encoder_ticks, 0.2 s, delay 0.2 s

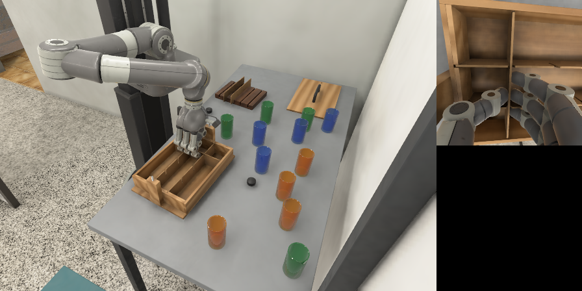R joints 90 81 88 137 -123 103 96, 404 -156 59, 2 -11 -99, 15 -98 11, 0, tips 0 -13 175, 30 9 178, 0 10 177, -30 10 178. Torso joints 780. Base. Camera 968 -676 741, -49 57 -66, 76 65 0
3067,2964,3048,3605,652,3224,3145,0,0,-13,175,30,9,178,0,10,177,-30,10,178,780,0,0,2048

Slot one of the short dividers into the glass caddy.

3067,2966,3045,3606,650,3222,3147,8,0,-16,175,30,14,178,0,14,177,-30,15,178,780,0,0,2048
